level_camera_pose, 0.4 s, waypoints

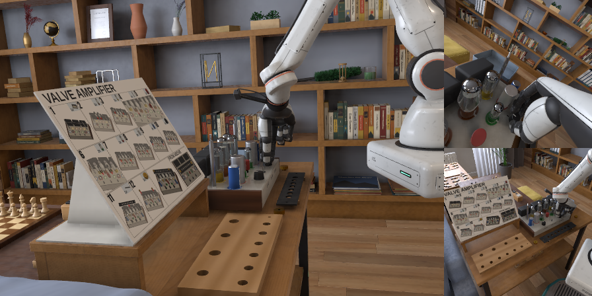R 123 312 1354, -11 99 2, 15 0 99, 14, tips 21 45 176, 34 79 177, 8 83 177, -15 61 79, -31 60 72. Base. Camera 1178, -1 20 98, 100 6 0
R531578588489599502515500599014t500500500i500500500m500500500r500500500l500500500 B500500500

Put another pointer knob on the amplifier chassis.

R531577589490599501515500599000t503529490i497488495m500488495l501500500
